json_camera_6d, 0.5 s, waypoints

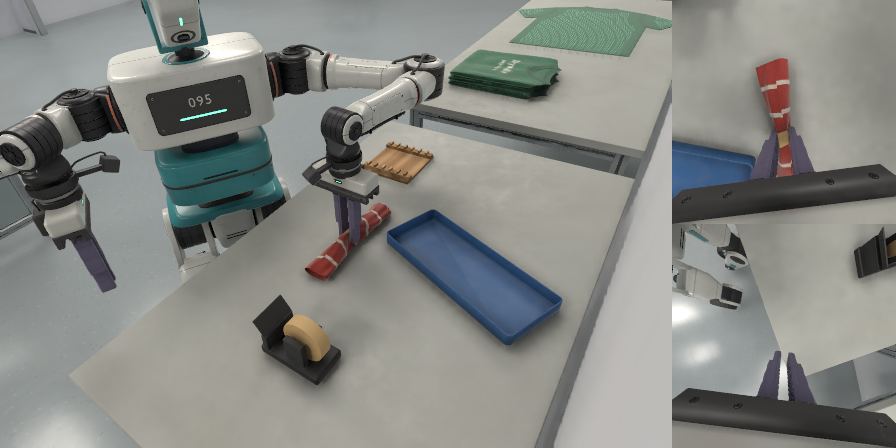R -400 98 772, 12 82 57, 44 47 -77, 12. L 30 22 968, 7 77 63, -79 -34 51, 18. Base. Camera 659, -8 -77 -63
{"right": {"position": [-0.400, 0.098, 0.772], "rotation": [0.887, -0.344, 0.307, 0.445, 0.465, -0.765], "gripper": 0.012}, "left": {"position": [0.030, 0.022, 0.968], "rotation": [-0.603, 0.538, -0.588, -0.794, -0.337, 0.506], "gripper": 0.018}, "base": [0.000, 0.000, 0.000]}

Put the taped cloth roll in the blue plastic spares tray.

{"right": {"position": [-0.400, 0.097, 0.772], "rotation": [0.891, -0.340, 0.302, 0.439, 0.467, -0.768], "gripper": 0.012}, "left": {"position": [0.030, 0.015, 0.963], "rotation": [-0.611, 0.541, -0.578, -0.788, -0.343, 0.512], "gripper": 0.009}, "base": [0.000, 0.000, 0.000]}
